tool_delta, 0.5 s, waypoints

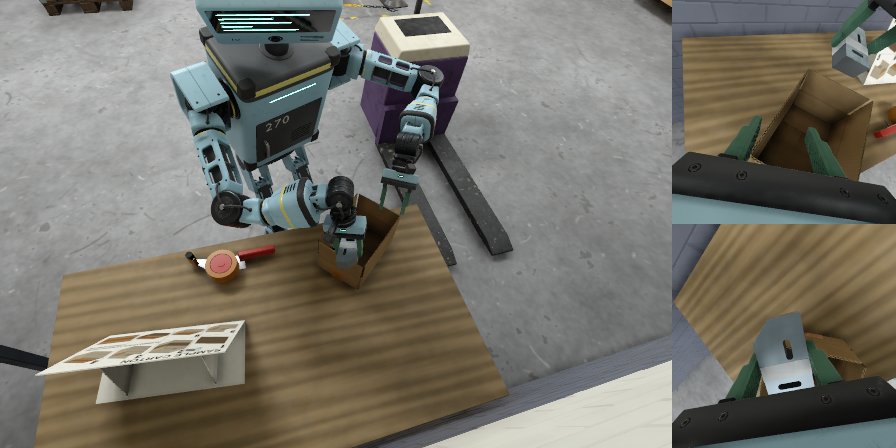R 85 851 446, 18 94 -27, -95 24 19, 56. L 230 864 612, -18 67 -73, -97 0 23, 60. Base. Camera 1115, 5 84 53, 100 -5 0

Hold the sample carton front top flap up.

R500499496500500500490 L500500499500500500500 B496585425
